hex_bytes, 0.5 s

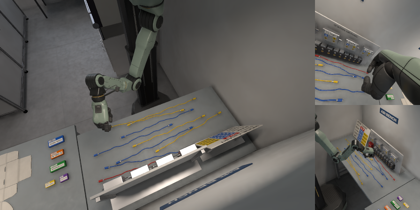R -281 795 314, 5 99 -11, 3 -11 -99, 5, tips 22 39 129, 24 73 131, 8 52 90, -13 49 80. Base. Camera 1968, -1 87 48, 100 1 0

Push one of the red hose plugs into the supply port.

7FA800802800800800F4F800800800800800800800800800800800800A2180483E
